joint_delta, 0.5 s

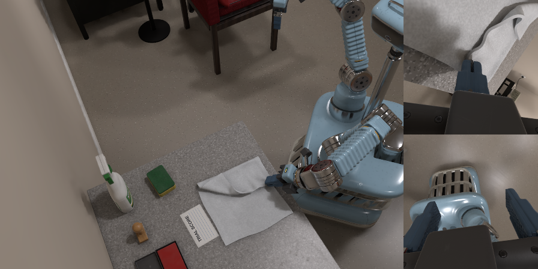R joints -32 13 -10 59 -18 115 15, 425 -202 961, 0 0 -100, 0 -100 0, 94. L joints 37 -22 -21 87 25 77 22, 272 542 938, 73 -4 -68, 68 -4 73, 2. Torso joints 254. Camera 166 1154 2188, 26 -48 -84, -94 -34 -10

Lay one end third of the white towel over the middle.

L500498499502501496497515
